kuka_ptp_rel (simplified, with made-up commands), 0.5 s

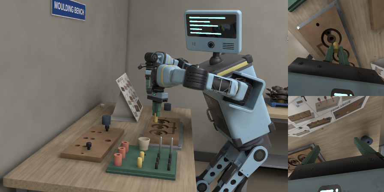R joints 139 76 -98 112 -79 101 -121, 421 -409 172, -1 1 -100, -37 -93 0, 110. L joints 132 33 -101 110 -79 85 -70, 459 124 117, 1 2 -100, 58 -82 -1, 18. Torso joints 411. Base. Camera 742 1669 519, -13 -97 -19, -99 12 6

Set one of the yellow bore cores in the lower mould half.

L: PTP_REL {A1 -0.56, A2 -18.11, A3 2.69, A4 -4.69, A5 1.68, A6 -0.51, A7 13.49}
L: GRIP(0.0)
